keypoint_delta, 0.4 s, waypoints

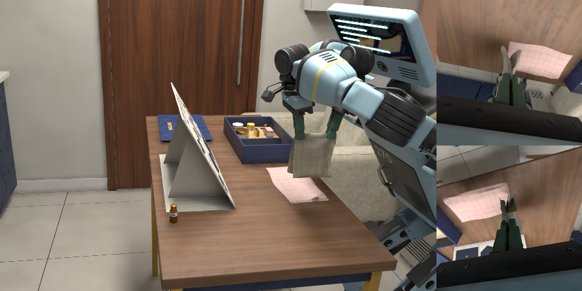R 328 382 1140, -21 98 -4, 17 0 -98, 3. L 240 381 1124, 20 98 3, -17 0 99, 3. Base. Camera 589, 1 35 94, 100 -4 0

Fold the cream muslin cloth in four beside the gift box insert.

R500500500501500495499500504 L500500500500500495499500504 B509433500
